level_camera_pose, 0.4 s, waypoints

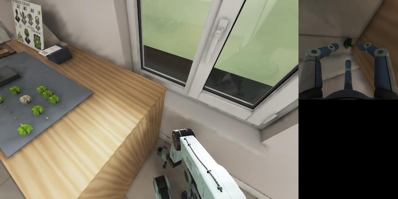R 121 1165 342, -26 84 48, -64 -52 57, 56, tips 0 -36 147, 31 18 147, -31 18 147. Base. Head -12 50. Camera 1250, 0 77 64, 100 0 0
R530791335474584548436448557056t500500500i500500500m500500500 B500500500 E500500

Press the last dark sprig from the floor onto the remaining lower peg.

B520500500
